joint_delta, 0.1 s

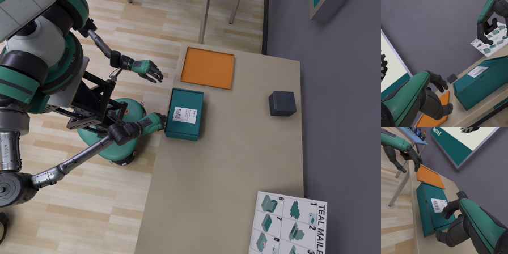R joints 80 72 -84 121 77 -34 -1, 487 -150 934, 20 12 -97, 61 76 22, 36, tips 15 21 125, 23 72 125, 6 73 125, -9 40 66, -21 39 59. L joints -16 28 -29 137 -50 -41 60, 426 101 898, 71 -7 -70, -70 7 -71, 34, tips 15 -22 124, 24 -71 125, 6 -72 125, -10 -41 66, -22 -39 59. Torso joints 250. Base. Camera 643 -418 1756, -1 33 -94, 98 17 5

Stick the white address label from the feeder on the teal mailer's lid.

R470621504592378564645500t500500500i501501501m501501500r500500500l500500500 L372502650512338692698501t500500500i500499500m500500500r500500500l500500499 B500500500
